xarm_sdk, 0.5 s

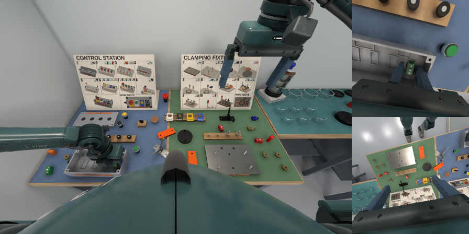R 377 -176 1241, 0 0 -100, 0 100 0, 110. L 310 253 889, 0 0 -100, -2 -100 0, 34. Base. Head 0 50. Camera 106 0 1430, 64 0 -77, 0 -100 0
right.set_servo_cartesian([377.3, -176.5, 1240.9, -180.0, 0.0, -180.0])
right.set_gripper_position(850)
left.set_servo_cartesian([309.5, 253.1, 889.1, -179.9, 0.0, -0.9])
left.set_gripper_position(261)
base.move(0.0, 0.0, 0.0)
head.move(0.0, 50.1)

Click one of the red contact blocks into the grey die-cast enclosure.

right.set_servo_cartesian([377.3, -176.5, 1240.8, -180.0, 0.0, -180.0])
left.set_servo_cartesian([310.3, 251.5, 924.6, -179.9, 0.0, -0.2])
base.move(-0.1, 0.0, 0.0)
head.move(-0.1, 50.0)
